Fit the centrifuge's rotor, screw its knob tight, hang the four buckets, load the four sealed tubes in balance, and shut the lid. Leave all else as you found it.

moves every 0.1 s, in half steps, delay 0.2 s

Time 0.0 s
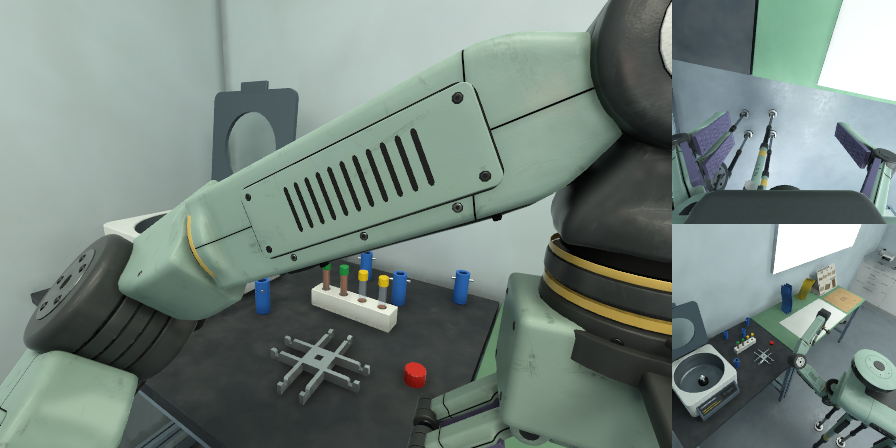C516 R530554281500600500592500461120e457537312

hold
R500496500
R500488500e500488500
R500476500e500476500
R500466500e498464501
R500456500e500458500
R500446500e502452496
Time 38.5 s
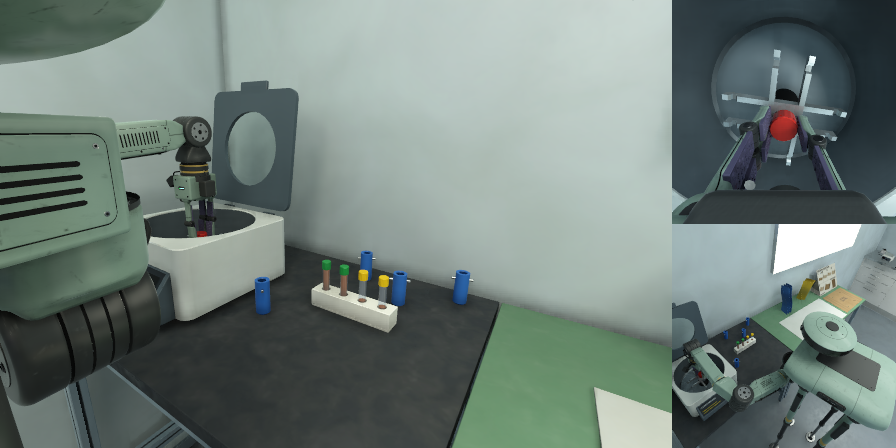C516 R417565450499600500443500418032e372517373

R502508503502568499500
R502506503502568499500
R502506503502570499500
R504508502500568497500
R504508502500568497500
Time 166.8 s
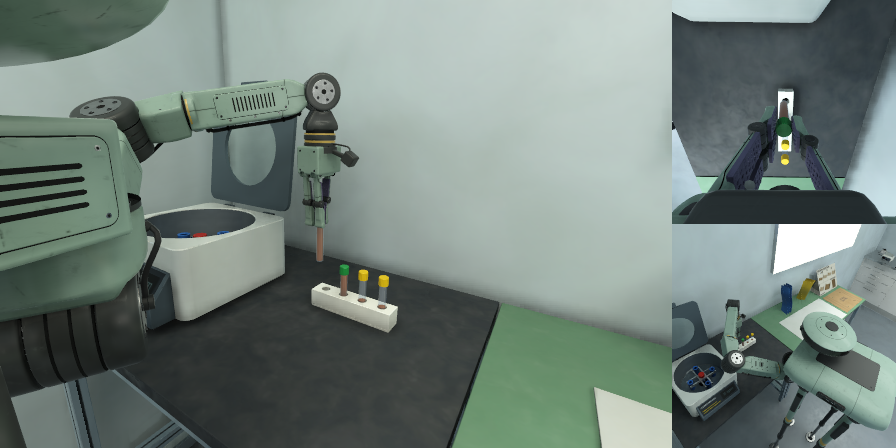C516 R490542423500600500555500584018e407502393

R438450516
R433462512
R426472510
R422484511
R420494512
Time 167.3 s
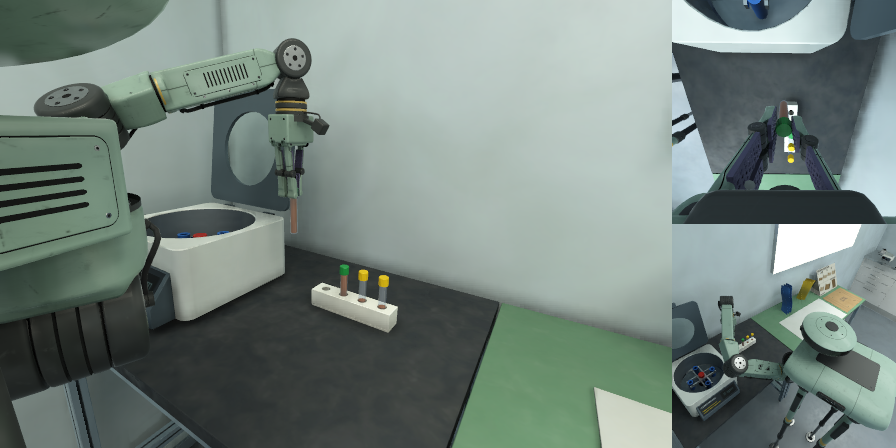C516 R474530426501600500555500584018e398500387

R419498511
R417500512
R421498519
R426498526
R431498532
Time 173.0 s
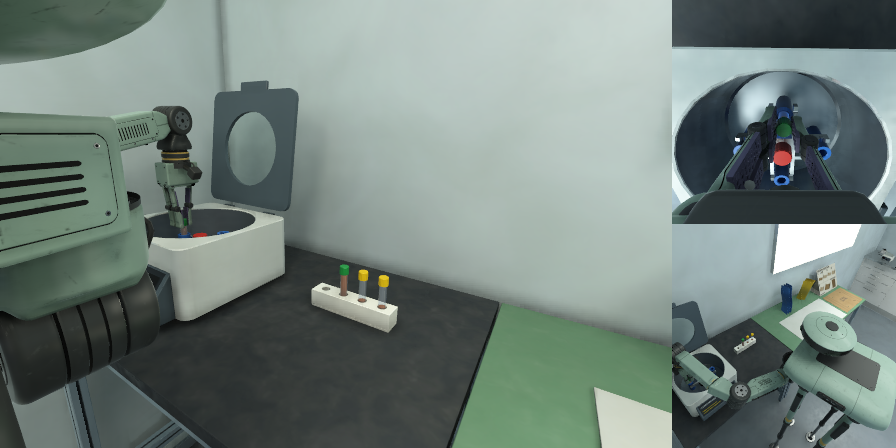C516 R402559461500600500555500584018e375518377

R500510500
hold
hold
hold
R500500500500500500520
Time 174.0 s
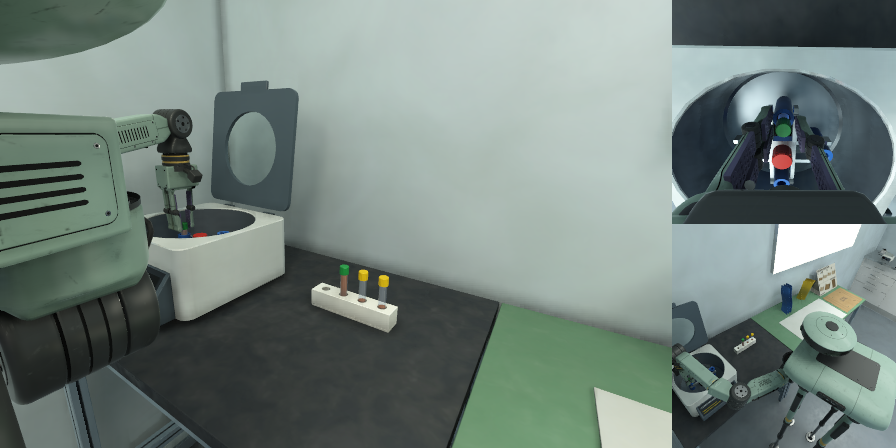C516 R402561461500600500555500584038e375519377

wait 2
R500484500
R502466499
R508448497
R514444492
R528450483
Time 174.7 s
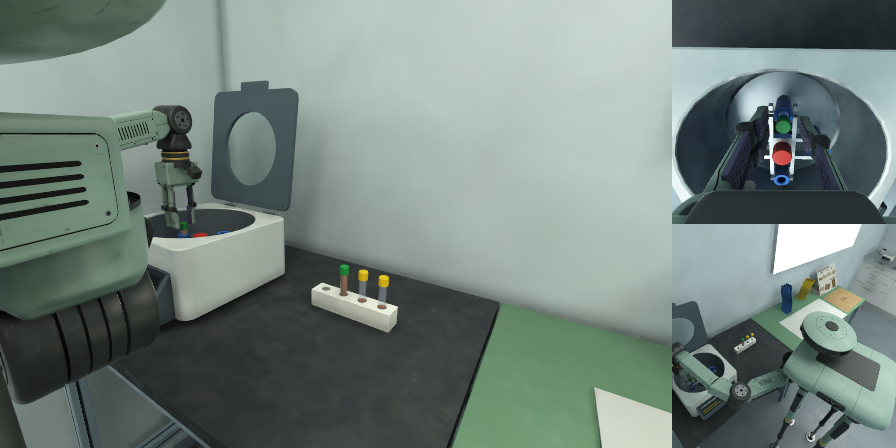C516 R402556460500600500555500584038e376516377

R540466476
R555482469
R565490466
R570496463
R571496461
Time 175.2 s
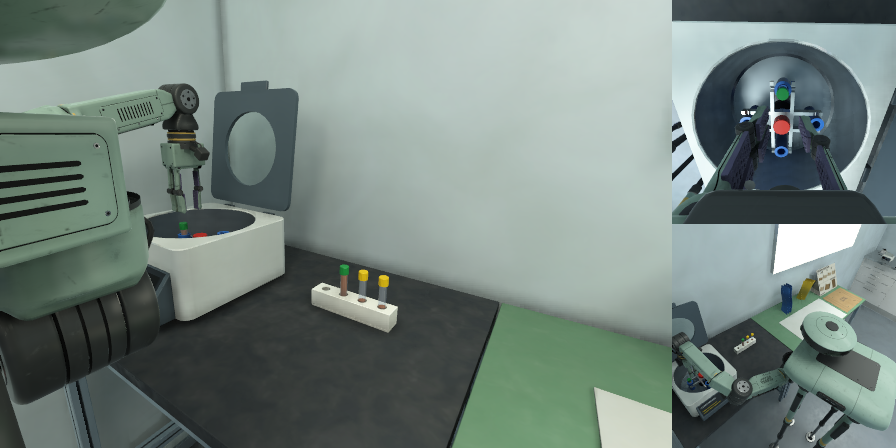C516 R414547454500600500555500584038e377511375

R575496459
R573496460
R571498461
R571500461
R573500460
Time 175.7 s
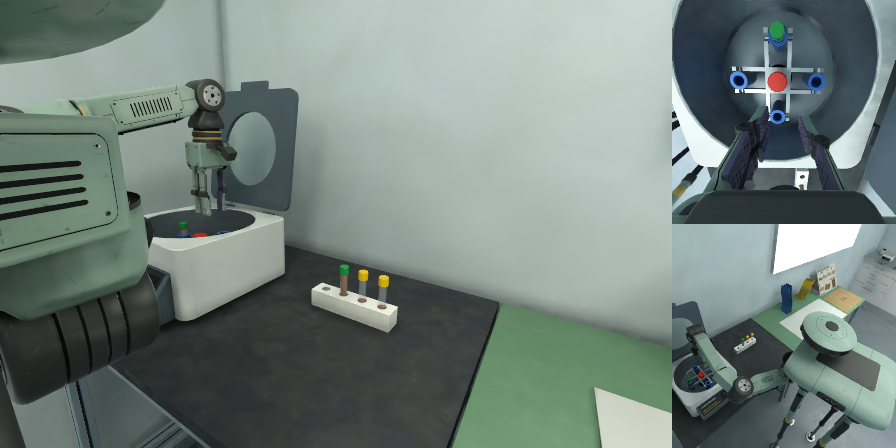C516 R431546445500600500555500584038e378508376

R571500461
R573500463e520482509
R573498463
R574500467
R573502470
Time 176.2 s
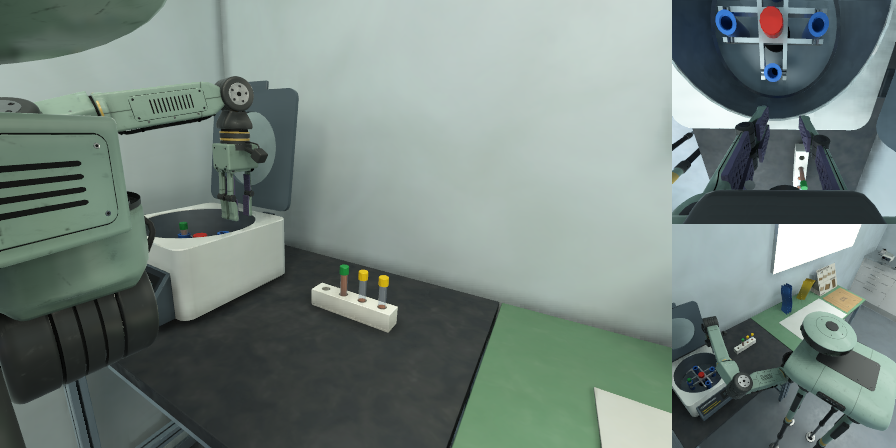C516 R452546434500600500555500584038e383504378

R574506472
R574508472e535506531
R577510475e541520542
R578510479e547514540
R581510479e552502533
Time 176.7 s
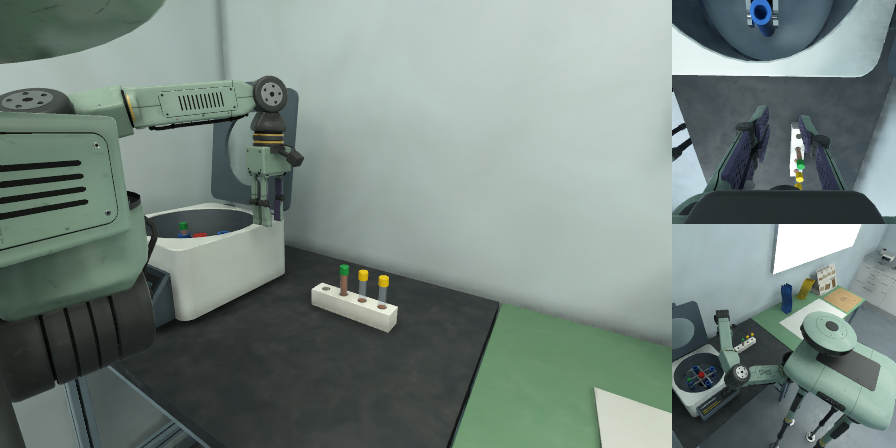C516 R469547427500600500555500584038e393504386

R578508479
R575508479
R574508477
R569514478e552520533
R563524480e546534535
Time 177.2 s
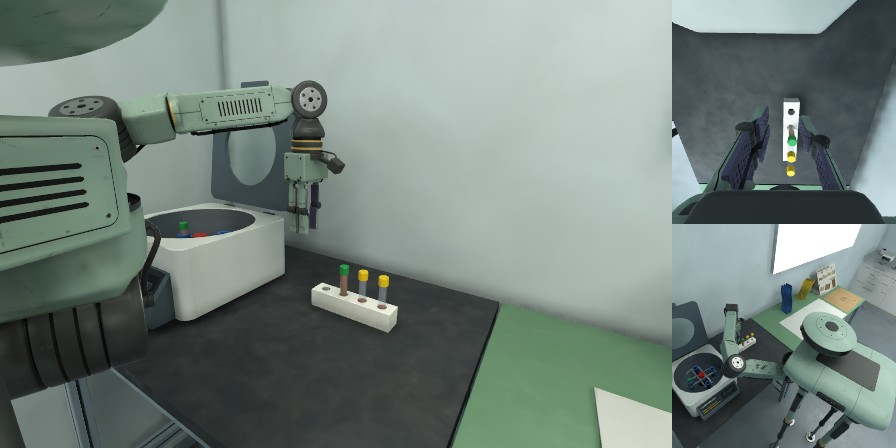C516 R490550421500600499555501584038e407504393

R558540482e542532530
R549548481
R533546484
R520536489
R508520497
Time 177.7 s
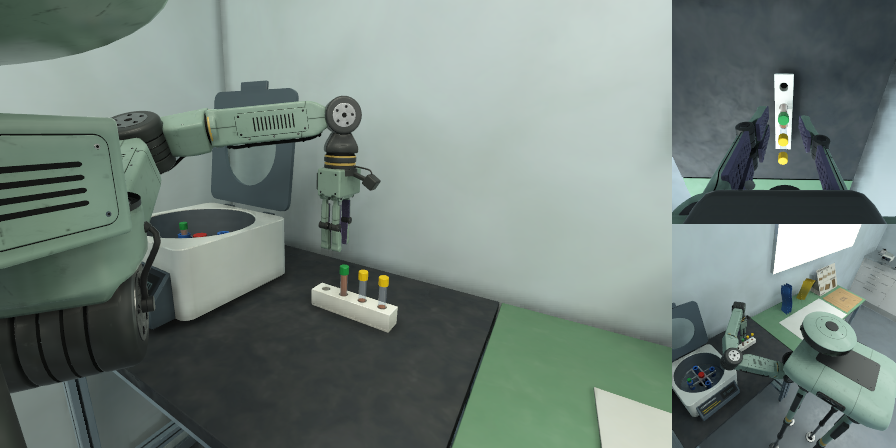C516 R505559416500600499555501584038e417510400

R502508499
hold
R500500500
R500502500
R502516499
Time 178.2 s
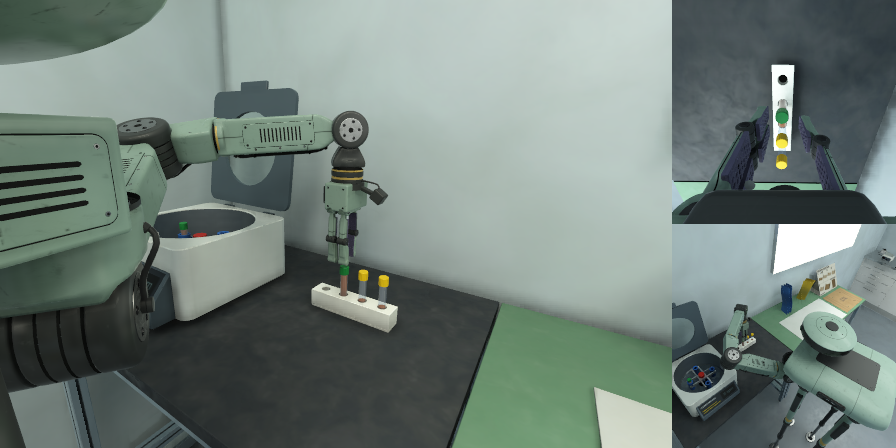C516 R506562415500600500555500584038e418511401

R500532497
R499542496
R498540494
R498526497
hold
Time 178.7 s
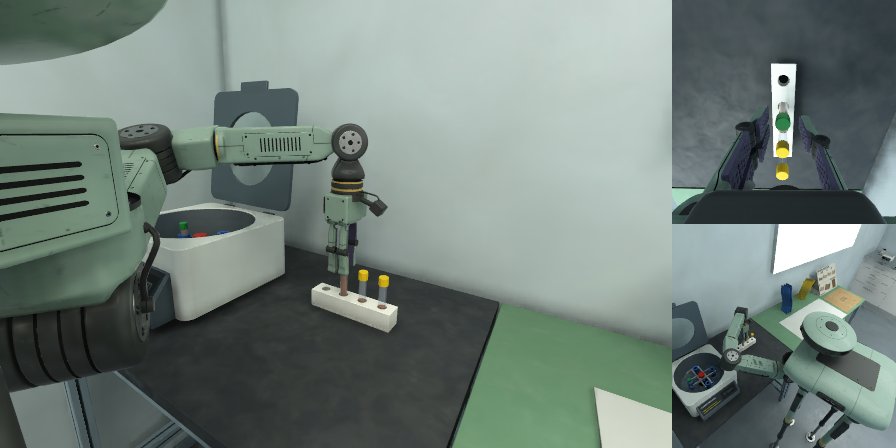C516 R506570414500600499555500584038e417515402

hold
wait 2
R500498500500500500461
hold
R500498500
hold
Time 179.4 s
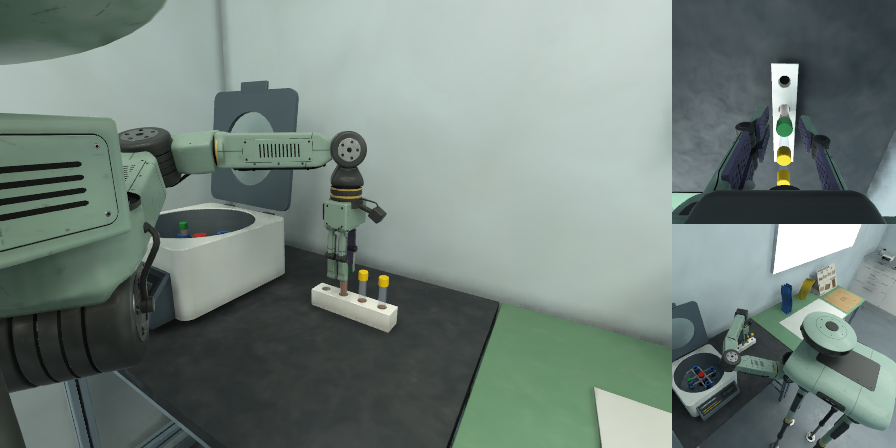C516 R506571414500600500555500584032e417515402

hold
hold
R499482498
R499462498
R499440498
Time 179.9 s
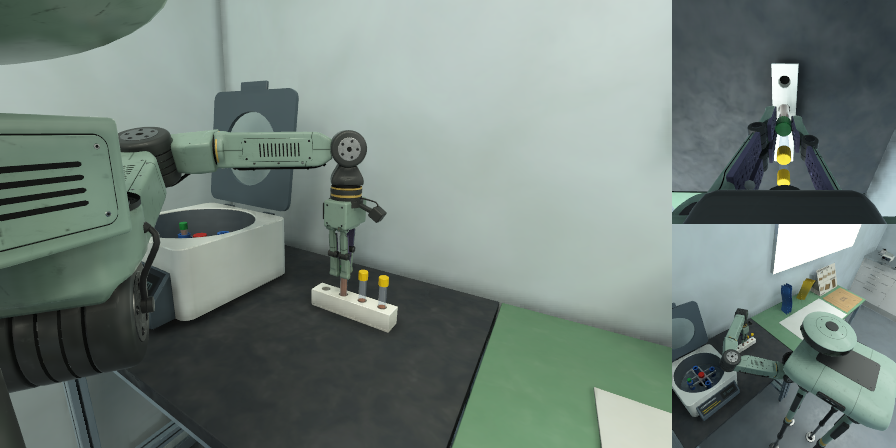C516 R506569414500600499555500584018e417514402

R499428498
R492424503
R485428507
R470432511
R457436514
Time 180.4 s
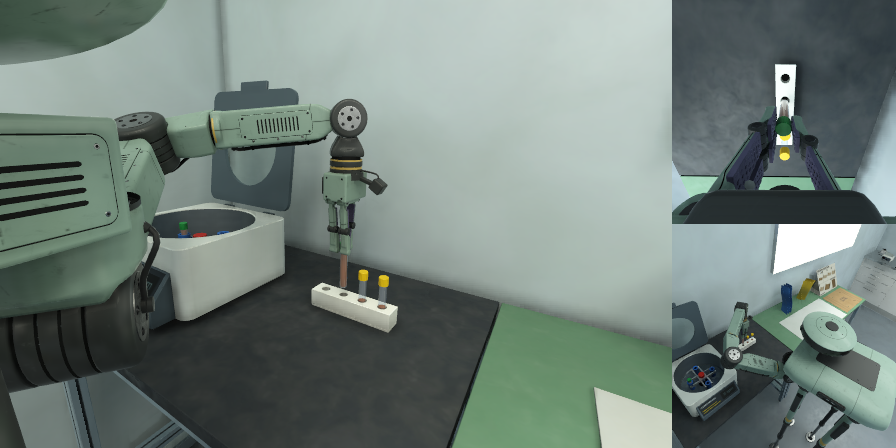C516 R505553414500600500555500584018e417507399

R447440517
R442444520
R441448522
R438452521501500502500
R437460520
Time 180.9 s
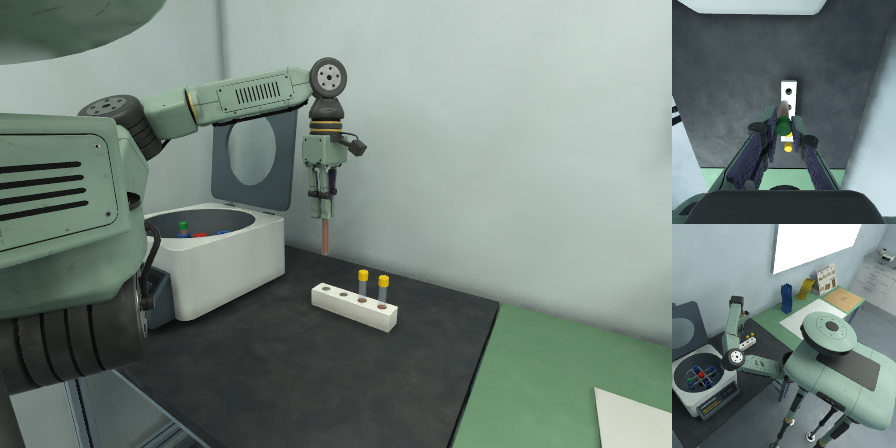C516 R492537419501600500555500584018e408502394

R434468517
R428476516
R426484516
R423492515
R423498515
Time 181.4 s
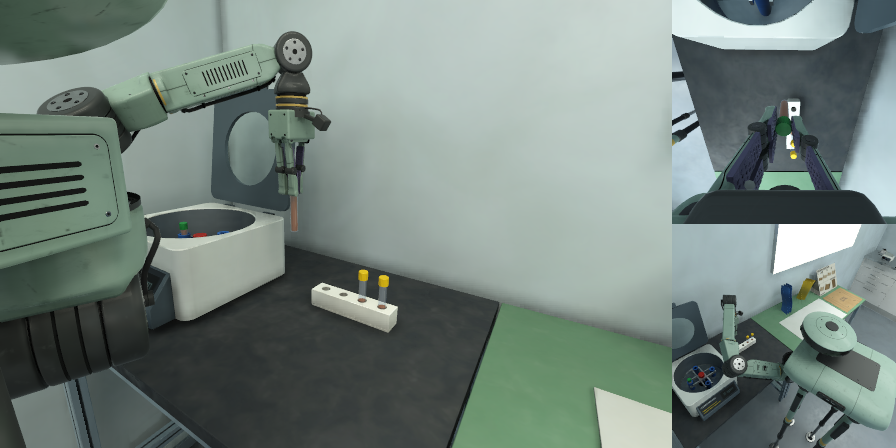C516 R475528423500600500555500584018e398502388

R418498516
R415498519
R418498522e460502468
R424498527e467486462
R432498533e478484469
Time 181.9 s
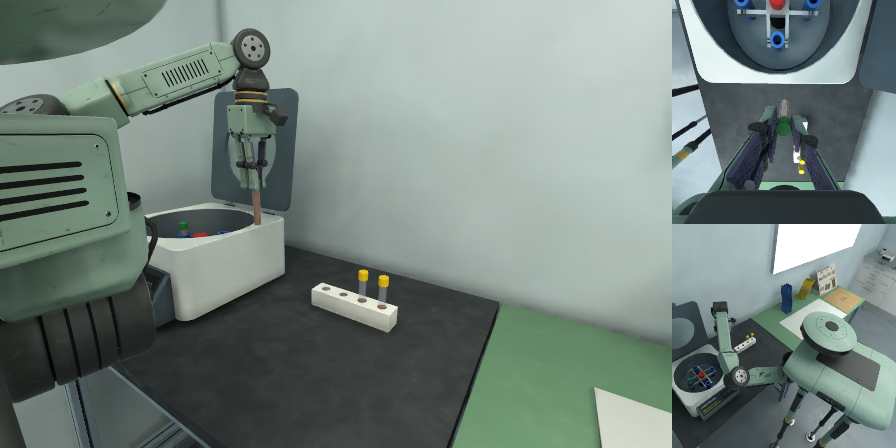C516 R452527428501600500555500584018e385506381

R434500539e484498482
R439512538e483512491
R444524532
R459542525
R472556520e481518489
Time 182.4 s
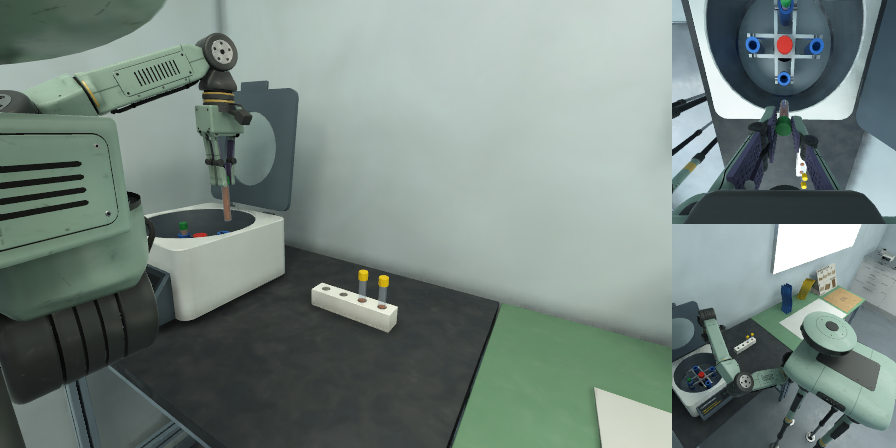C516 R436529436500600500555500584018e380506376

R486556514e485502484
R492544509e490498487
R497522502
R498510501
hold
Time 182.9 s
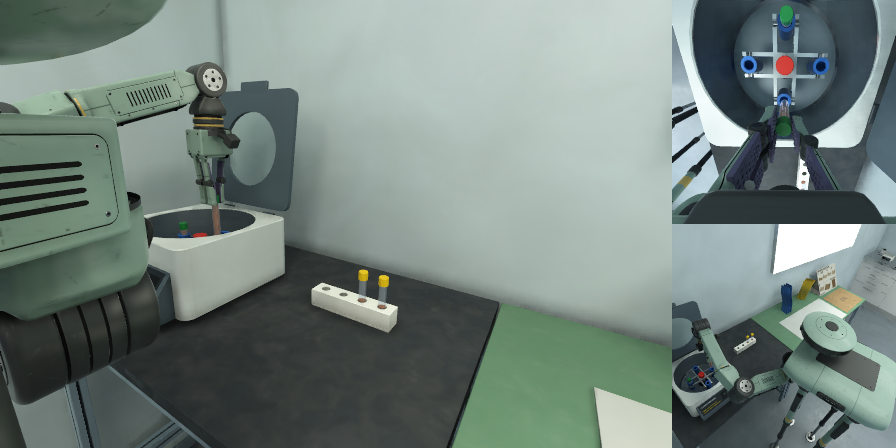C516 R431541440500600500555500584018e377509374

hold
R503504498
R502510496
R502512496
R500512497
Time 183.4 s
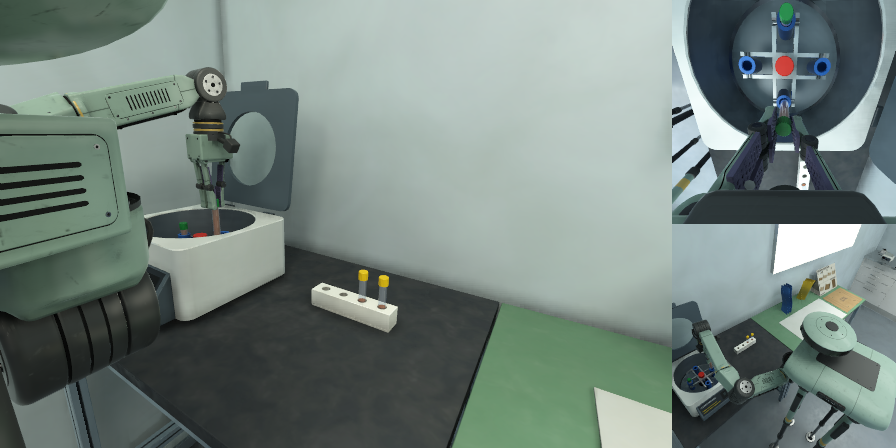C516 R431542440500600500555500584018e376509374

R502512499
R500514500
R498514501
R498512501
R498512501
